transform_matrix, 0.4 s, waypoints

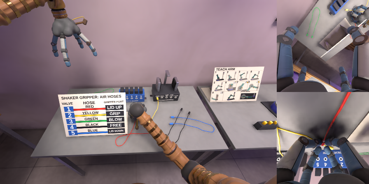R 677 -17 22, 57 -3 -82, 62 67 41, 17, tips 0 -17 176, 20 3 178, 0 19 179, -20 0 179. L 764 337 477, 0 0 -100, 0 -100 0, 195, tips 0 110 179, 110 0 179, 0 -110 179, -110 0 179. Base. Camera 117 -1 782, 72 -3 -69, -4 -100 0
right matrix: -0.536 0.620 0.574 0.677 0.740 0.671 -0.034 -0.017 -0.406 0.407 -0.818 0.022; gripper: 0.017; thumb: 0.000 -0.017 0.176; index: 0.020 0.003 0.178; middle: 0.000 0.019 0.179; ring: -0.020 0.000 0.179
left matrix: 1.000 0.001 -0.001 0.764 0.001 -1.000 0.000 0.337 -0.001 0.000 -1.000 0.477; gripper: 0.195; thumb: 0.000 0.110 0.179; index: 0.110 0.000 0.179; middle: 0.000 -0.110 0.179; ring: -0.110 0.000 0.179
base: 0.000 0.000 0.000

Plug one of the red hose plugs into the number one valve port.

right matrix: -0.541 0.613 0.576 0.678 0.736 0.676 -0.027 -0.016 -0.406 0.409 -0.817 0.016; gripper: 0.000; thumb: 0.000 -0.012 0.174; index: 0.006 0.000 0.171; middle: 0.000 0.007 0.172; ring: -0.008 0.000 0.172
left matrix: 1.000 0.001 -0.002 0.765 0.001 -1.000 0.001 0.336 -0.002 -0.001 -1.000 0.476
base: 0.001 0.000 0.001
